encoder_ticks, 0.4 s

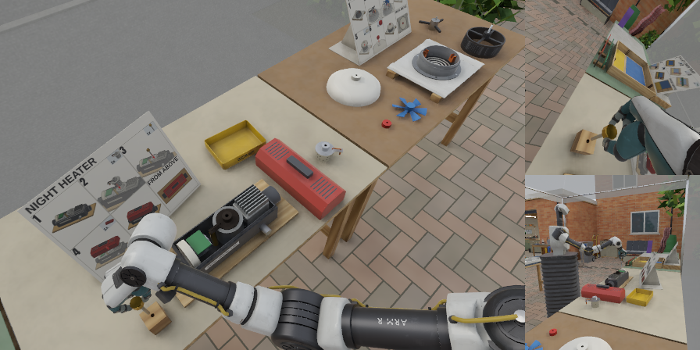R joints 54 -5 63 22 -88 -39, 657 -106 176, -1 0 -100, 67 74 -1, 12, tips 14 28 124, 16 64 125, 7 45 63, -10 43 56, -22 42 51. Torso joints 358. Base. Camera 314 2 931, 19 -56 -80, -95 -31 -1
2664,1988,2770,2293,1043,1599,12,14,28,124,16,64,125,7,45,63,-10,43,56,-22,42,51,358,0,0,2048

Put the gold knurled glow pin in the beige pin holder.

2658,1988,2761,2293,1059,1591,0,17,42,120,18,49,120,7,45,63,-10,43,56,-21,42,51,358,0,0,2048
